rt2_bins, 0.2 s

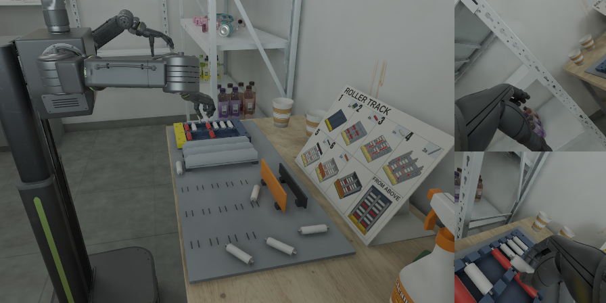R 490 20 103, 8 16 -98, 99 13 10, 13, tips 13 26 104, 20 52 105, 6 52 105, -9 35 47, -18 35 43. L 390 441 280, 31 0 -95, -95 0 -31, 81, tips 13 10 103, 18 -89 104, 3 -90 105, -11 -90 102, -24 -88 86. Base. Camera 252 -1100 541, 25 85 -46, 96 -28 0

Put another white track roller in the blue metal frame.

0 127 151 112 129 125 111 255 128 128 128 128 128 128 128 128 128 128 128 128 128 128 128 128 129 128 128 128 128 0 128 128 128 128 128 128 128 128 128 128 128 128 128 128 128 128 128 128
